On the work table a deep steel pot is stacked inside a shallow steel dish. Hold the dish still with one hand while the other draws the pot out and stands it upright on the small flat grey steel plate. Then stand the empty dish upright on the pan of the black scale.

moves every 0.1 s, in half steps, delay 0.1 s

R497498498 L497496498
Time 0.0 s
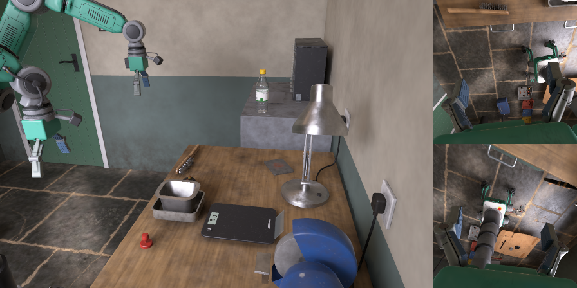C524 R392591429500600500496500400116e340487382 L427573541500600500496500400116e348489532

B505502500
B517505500
B530509500
B535511500
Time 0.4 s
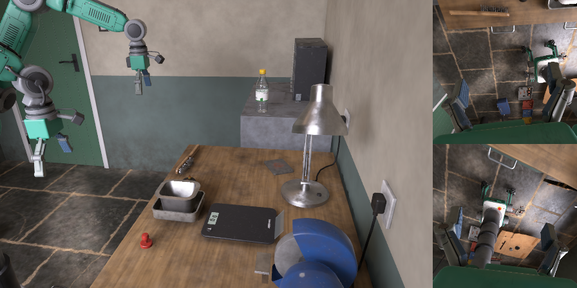C524 R395590430500600500496500400116e343487383 L431572542501600500496500400116e350489533

B529509500
hold
B504501501
B501500500
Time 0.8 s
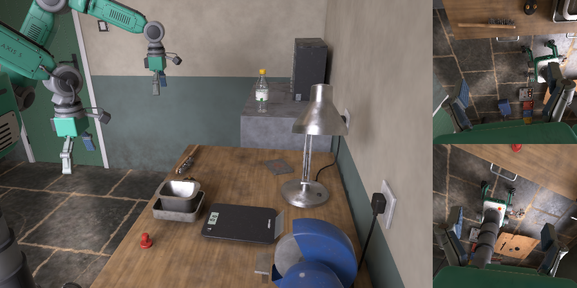C524 R407591434499600499496499400116e355487386 L443575546499600499496499400116e362489536

B502500500
B503500500
B504501500
B505502500
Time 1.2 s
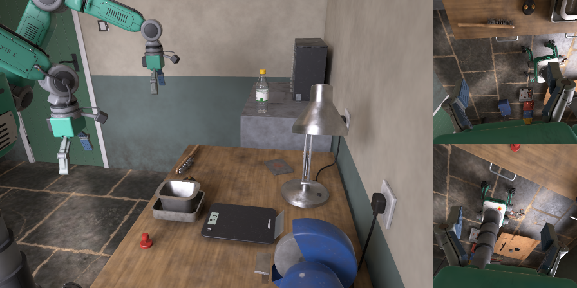C524 R407591433500600500496500400116e355487385 L443573544500600500496500400116e362489535

B506503500
R497496500 B507503500
B508503500
B509502500
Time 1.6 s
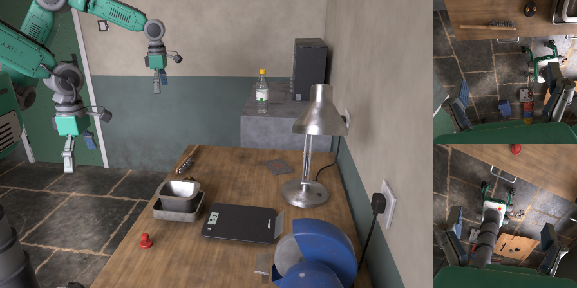C524 R410591434500600500496500400116e358487387 L445573546500600500496500400116e365489537

B509502500
B509502500
B510503500
B511503500
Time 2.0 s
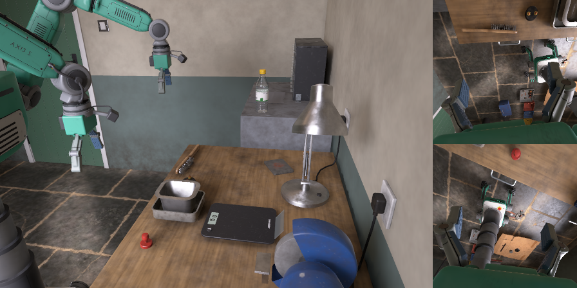C524 R414591435500600500496500400116e362487387 L449573547500600500496500400116e369489538

B511504500
B510504501
B510503501
B511503500
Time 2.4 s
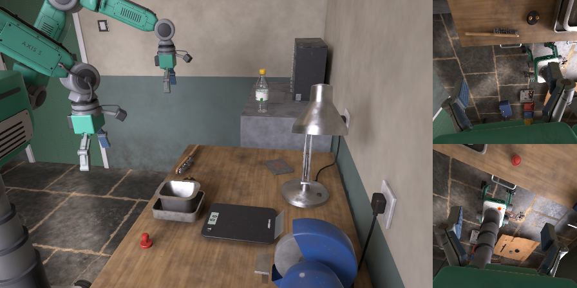C524 R418591436500600500496500400116e366487389 L454573549500600500496500400116e373489539

B511503500
B510503500
B509503500
B509503500
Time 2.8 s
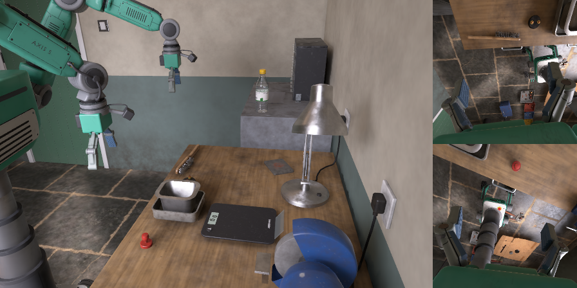C524 R423591437500600500496500400116e371487390 L458573549500600500496500400116e378489540

B509503500
B508502500
B507502500
B506502500
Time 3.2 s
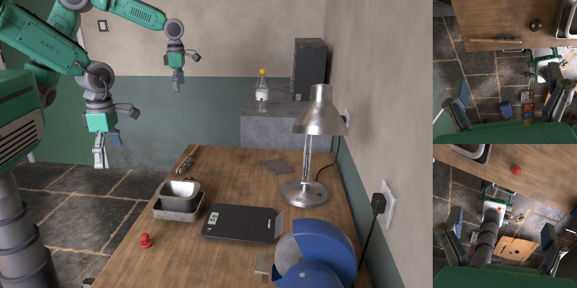C524 R426591438500600500496500400116e374487391 L462573551500600500496500400116e381489541

B505502500
B505501500
hold
B503501500
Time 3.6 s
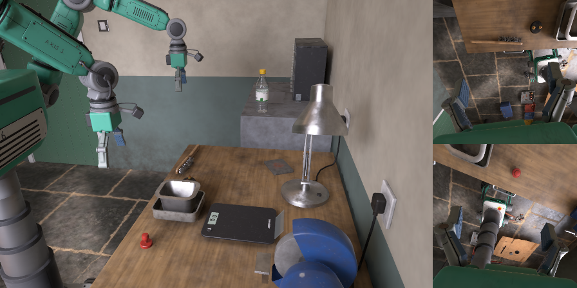C524 R428591439500600500496500400116e377487391 L464573551500600500496500400116e384489542

hold
hold
hold
hold
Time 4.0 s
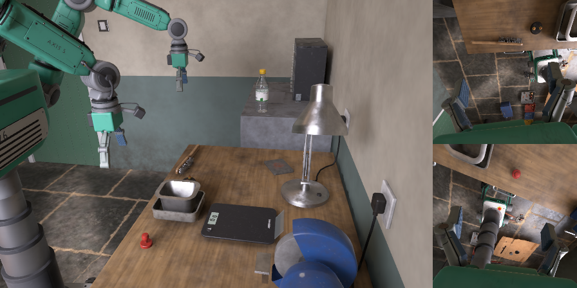C524 R429591439500600500496500400116e378487392 L464573551500600500496500400116e384489542

B501500500
hold
B502501500
B502501500
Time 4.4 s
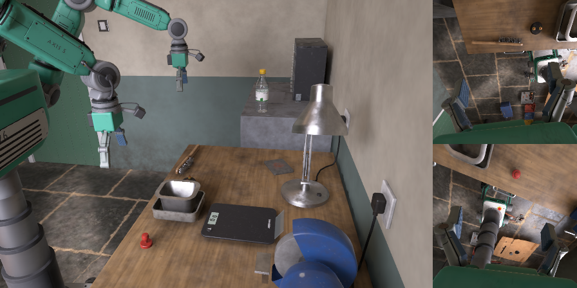C524 R429591439500600500496500400116e378487392 L465573551500600500496500400116e385489542

B503501500
B503500500
B503501500
B503501500
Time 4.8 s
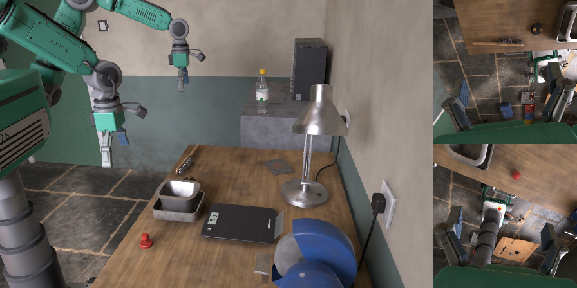C524 R430591440500600500496500400116e379487392 L466573552500600500496500400116e386489542

B503501500
B504501500
B504501500
B505501500
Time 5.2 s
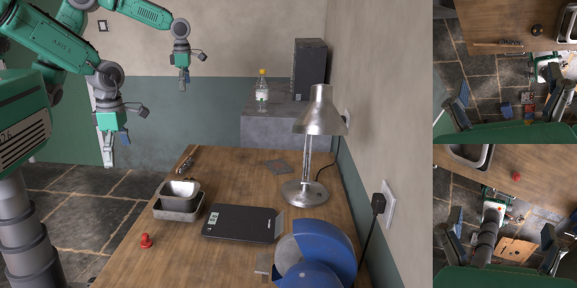C524 R432591440500600500496500400116e380487392 L467573552500600500496500400116e387489543

B505502500
B505502500
B504502500
B499500500
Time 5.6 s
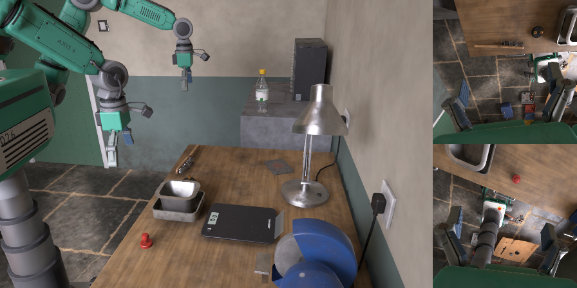C524 R434591440500600500496500400116e382487393 L469573552500600500496500400116e389489543

hold
hold
hold
hold
